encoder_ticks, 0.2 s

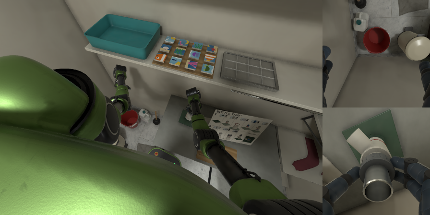R joints -27 30 52 -30 -106 -52, 566 -31 170, 2 3 -100, 24 97 3, 41, tips 0 -30 145, 12 28 146, -12 29 146. L joints 41 32 54 -28 -115 -46, 442 593 199, 0 0 -100, -100 0 0, 126, tips 0 75 145, 12 -74 147, -12 -74 147. Torso joints 844. Base. Camera 91 32 1029, 41 20 -89, 45 -89 0
1744,2391,2642,1710,837,1462,41,0,-30,145,12,28,146,-12,29,146,2511,2409,2664,1733,734,1523,126,0,75,145,12,-74,147,-12,-74,147,844,0,0,2048

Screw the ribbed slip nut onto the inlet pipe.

1782,2459,2522,1917,746,1841,26,0,-15,141,12,17,143,-12,15,142,2511,2409,2664,1733,734,1523,126,0,75,145,12,-74,147,-12,-74,147,843,0,0,2048
